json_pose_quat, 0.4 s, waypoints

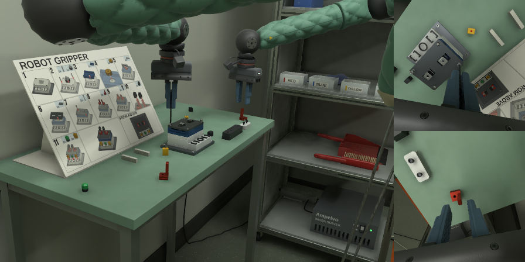R 776 -110 875, 0 0 -100, 98 21 0, 26. L 679 274 931, -1 0 -100, 57 82 0, 3. Base. Camera -242 906 1224, 74 -59 -32, -61 -79 4
{"right": {"position": [0.776, -0.110, 0.875], "rotation": [0.001, -0.628, -0.778, -0.001], "gripper": 0.026}, "left": {"position": [0.679, 0.274, 0.931], "rotation": [0.003, -0.299, -0.954, 0.000], "gripper": 0.003}, "base": [0.000, 0.000, 0.000]}

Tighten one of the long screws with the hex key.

{"right": {"position": [0.776, -0.110, 0.874]}, "left": {"position": [0.679, 0.274, 0.934], "rotation": [0.000, -0.269, -0.963, 0.001], "gripper": 0.000}}
